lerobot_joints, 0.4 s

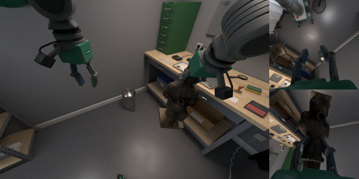R joints 125 37 79 129 -93 -80 89, 438 -145 390, 50 3 -87, -6 100 0, 33. L joints 146 39 54 122 -51 -75 64, 377 209 396, -1 0 -100, 1 100 0, 38. Torso joints 494. Base. Head 8 42. Camera 130 10 604, 74 10 -67, 13 -99 0
{"right_j1.pos": 124.6, "right_j2.pos": 37.2, "right_j3.pos": 79.0, "right_j4.pos": 129.0, "right_j5.pos": -92.5, "right_j6.pos": -79.6, "right_j7.pos": 89.1, "right_grip.pos": 29, "left_j1.pos": 146.0, "left_j2.pos": 38.6, "left_j3.pos": 54.4, "left_j4.pos": 121.6, "left_j5.pos": -51.3, "left_j6.pos": -75.0, "left_j7.pos": 63.5, "left_grip.pos": 33, "t1.pos": 493.8, "forward.pos": 0.0, "left.pos": 0.0, "turn_left.pos": 0.0, "pan.pos": 7.5, "tilt.pos": 41.5}

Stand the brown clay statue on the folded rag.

{"right_j1.pos": 125.1, "right_j2.pos": 37.2, "right_j3.pos": 79.5, "right_j4.pos": 129.2, "right_j5.pos": -91.9, "right_j6.pos": -79.9, "right_j7.pos": 89.2, "right_grip.pos": 21, "left_j1.pos": 146.2, "left_j2.pos": 38.8, "left_j3.pos": 54.4, "left_j4.pos": 121.9, "left_j5.pos": -51.3, "left_j6.pos": -74.9, "left_j7.pos": 63.7, "left_grip.pos": 33, "t1.pos": 494.1, "forward.pos": 112.3, "left.pos": 0.2, "turn_left.pos": 0.0, "pan.pos": 7.4, "tilt.pos": 41.4}
